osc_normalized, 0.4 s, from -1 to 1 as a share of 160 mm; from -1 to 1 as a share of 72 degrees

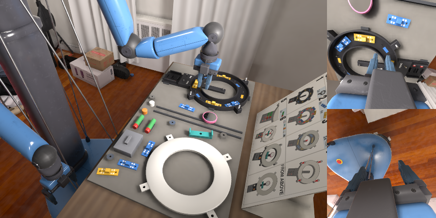R 136 -214 554, 0 0 -100, 0 -100 0, 94. L 470 337 835, 0 0 -100, -100 -4 0, 23. Base. Camera 658 -408 1393, -32 65 -69, 88 47 3

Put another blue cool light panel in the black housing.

[0.000, 0.000, 0.000, 0.000, 0.000, 0.000, -1.00, -0.118, -0.529, -0.066, 0.001, 0.006, -0.016, 0.52, 0.000, 0.000, 0.000]
